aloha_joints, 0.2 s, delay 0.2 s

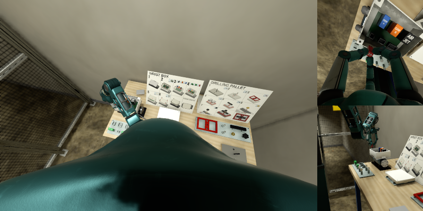R joints -35 25 96 25 -89 146, 439 307 190, 0 0 -100, -25 -97 0, 13, tips 0 -14 151, 14 8 152, -13 8 152. Torso joints 826. Base. Camera 93 1 853, 45 1 -89, 1 -100 0
[-0.609, 0.430, 1.680, 0.430, -1.546, 2.552, 0.09, 0.000, -0.014, 0.151, 0.014, 0.008, 0.152, -0.013, 0.008, 0.152, 0.826, 0.000, 0.000, 0.000]

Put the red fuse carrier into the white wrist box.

[-0.571, 0.457, 1.521, 0.467, -1.454, 2.436, 0.00, 0.000, -0.001, 0.144, -0.005, -0.004, 0.140, 0.005, -0.004, 0.140, 0.826, 0.000, 0.000, 0.000]
